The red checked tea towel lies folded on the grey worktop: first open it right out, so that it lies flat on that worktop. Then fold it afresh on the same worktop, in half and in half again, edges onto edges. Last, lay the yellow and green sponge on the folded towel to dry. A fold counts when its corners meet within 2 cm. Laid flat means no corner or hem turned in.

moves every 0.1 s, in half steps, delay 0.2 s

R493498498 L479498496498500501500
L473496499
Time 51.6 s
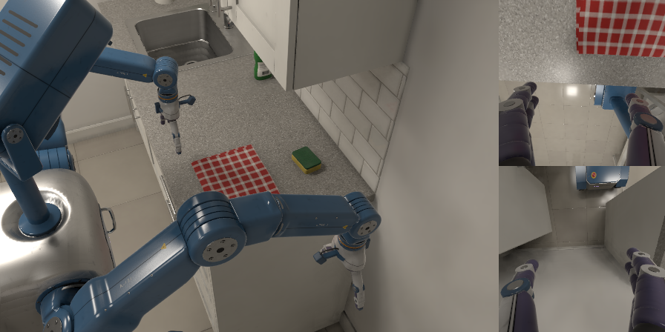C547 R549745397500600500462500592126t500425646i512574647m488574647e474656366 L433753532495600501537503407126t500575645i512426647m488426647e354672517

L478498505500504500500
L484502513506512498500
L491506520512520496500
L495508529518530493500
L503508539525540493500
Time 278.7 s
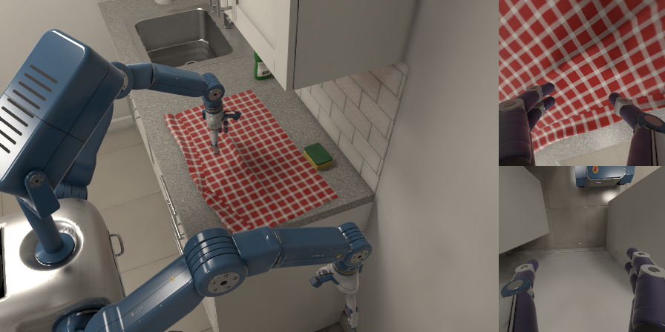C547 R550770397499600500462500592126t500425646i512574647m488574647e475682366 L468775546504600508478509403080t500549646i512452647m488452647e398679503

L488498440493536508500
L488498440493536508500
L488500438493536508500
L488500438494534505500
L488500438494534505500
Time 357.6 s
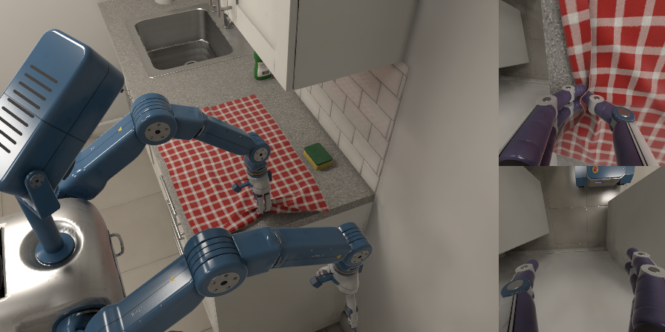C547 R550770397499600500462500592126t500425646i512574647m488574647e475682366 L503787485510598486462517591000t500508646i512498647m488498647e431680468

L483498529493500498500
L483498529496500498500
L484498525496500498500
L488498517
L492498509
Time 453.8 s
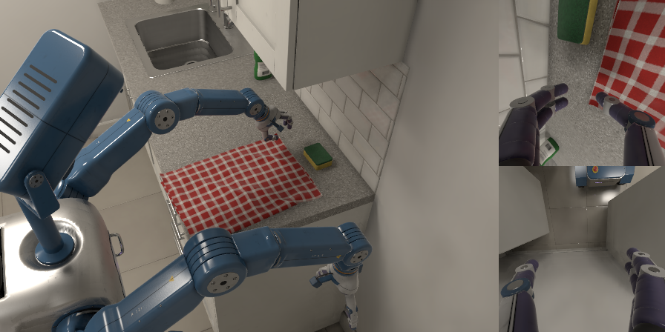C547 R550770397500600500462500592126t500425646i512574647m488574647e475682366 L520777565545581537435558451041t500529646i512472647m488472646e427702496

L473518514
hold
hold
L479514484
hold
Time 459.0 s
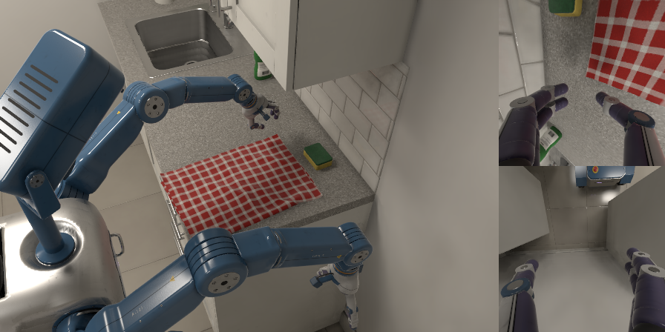C547 R550770397499600500462500592126t500425646i512574647m488574647e475682366 L505769567538587532422549460040t500529646i512472647m488472646e416690500

L406492466491540533500
L406496463488544533500
L406498460485548530500
L409498458483550527500
L411498456482552525500
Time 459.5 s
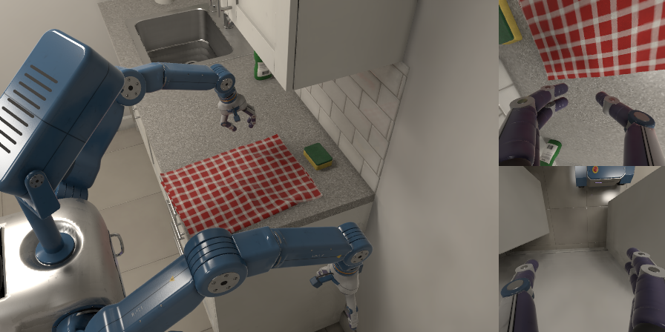C547 R550770397499600500462500592126t500425646i512574647m488574647e475682366 L483767557521597514403523491040t500529646i512472647m488472646e402682502

L412498458480554524500
L414498457479552522500
L415498455478552518500
L415500455479550515500
L414504457479546512500
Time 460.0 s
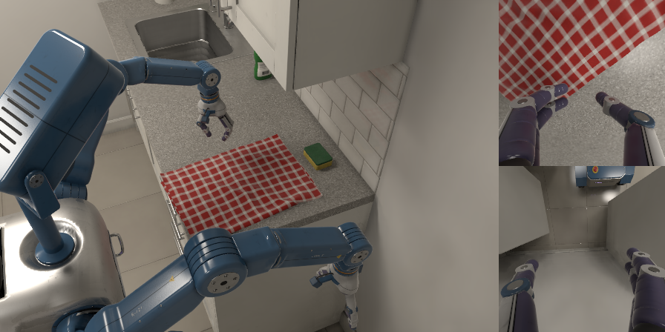C547 R550770397499600500462500592126t500425646i512574647m488574647e475682366 L463768545504600492406507535040t500529646i512472647m488472646e391680506

L412512455479544509500
L415524455479542506500
L415536455479540506500
L415548453480538504500
L417554451480536504500
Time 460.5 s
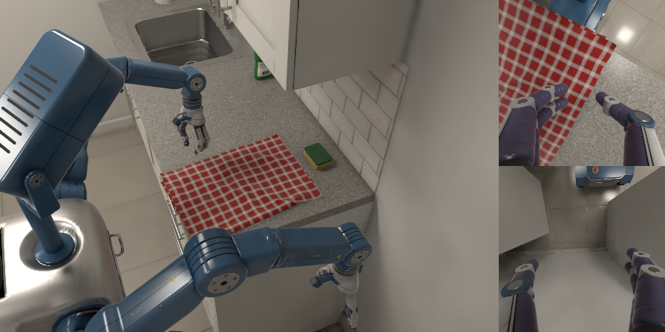C547 R550770397499600500462500592126t500425646i512574647m488574647e475682366 L443771534491597476427510568040t500529646i512472647m488472646e376683511

L428546458483528501500
L444532468488520502500
L463514483494510502500
L478502492497504503500
hold
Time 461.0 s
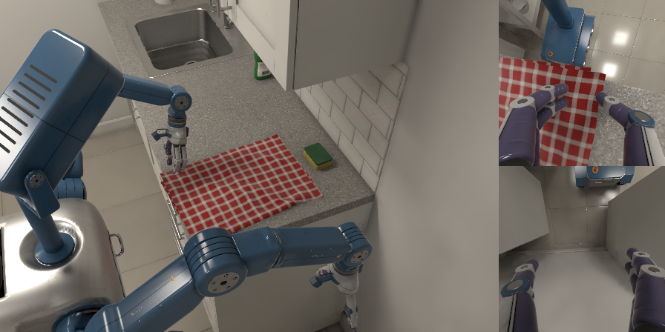C547 R550770398499600500462500592126t500425646i512574647m488574647e475682366 L429783524483593467447520582040t500529646i512472647m488472646e365694517

hold
L485508497
L485522497
L486528496
L487524497
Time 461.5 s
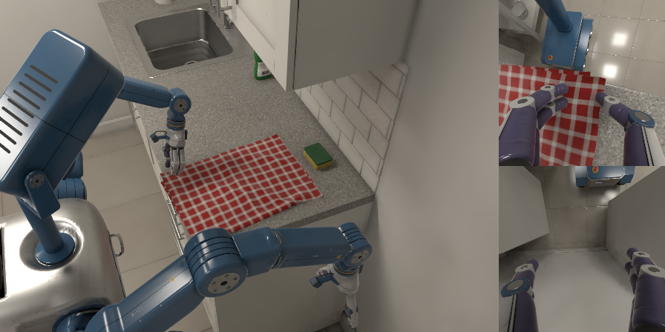C547 R550770397500600500462500592126t500425646i512574647m488574647e475682366 L429785524483593466447520583040t500529646i512472647m488472646e366694518

L487518497
L487512497
L486504496
hold
L488502492
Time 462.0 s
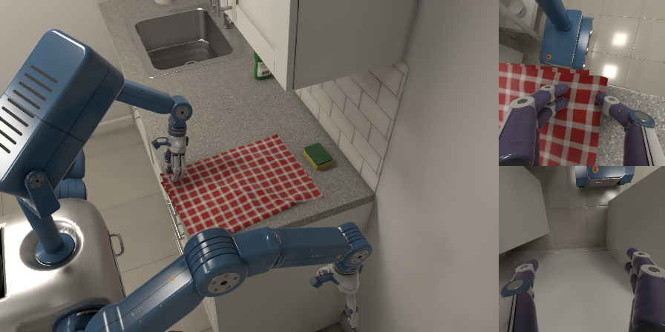C547 R550770397500600500462500592126t500425646i512574647m488574647e475682366 L429790523482593467447520583040t500529645i512472647m488472646e369695518

L488502489t500501500
L487502484
L488502482
L488500482
L488500482t500499501
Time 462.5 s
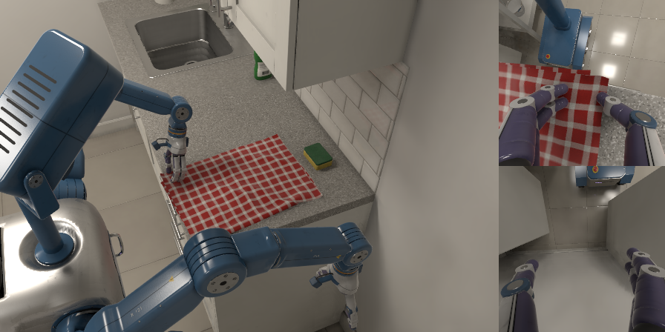C547 R550770397500600500462500592126t500425646i512574647m488574647e475682366 L429790522482593468447519583041t500530645i512472647m488472646e369694518

L488500482
L486500483
L487500484
L487500484t500499501
L487500487
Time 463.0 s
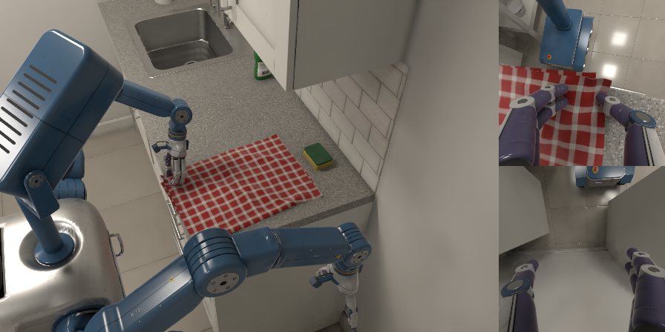C547 R550770397500600500462500592126t500425646i512574647m488574647e475682366 L430790519482593468447519583041t500530645i512472647m488472646e368693518

hold
hold
L485500494t500498500
hold
hold
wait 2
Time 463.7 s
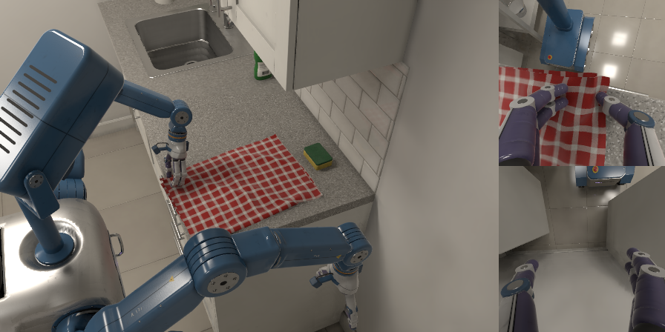C547 R550770397500600500462500592126t500425646i512574647m488574647e475682366 L430790518482593467447519583040t500529646i512472647m488472646e368693517

L487500490503500500500
L489498486510500500500
L489498483514500501500
L487496484514500502500t500499499
L489496486514500502500t500501499
L489494486514502502500
